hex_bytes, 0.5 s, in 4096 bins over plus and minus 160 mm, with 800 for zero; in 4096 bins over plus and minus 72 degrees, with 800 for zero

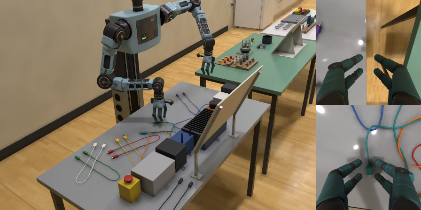R -42 1006 1631, 0 100 0, -38 -1 -92, 28, tips 19 -22 131, 19 22 131, -19 22 131, -19 -23 131. L 308 930 2096, 0 100 0, 60 0 80, 24, tips 19 20 131, 19 -20 131, -19 -21 131, -19 21 131. Base. Camera 1051, -3 49 87, 100 6 0

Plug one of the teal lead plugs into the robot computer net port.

8097F491B8098047E9D6180084A8018007BE7F98007C480180083E7FE800800800800800800C7F800800800800800800800800800800800800800800800
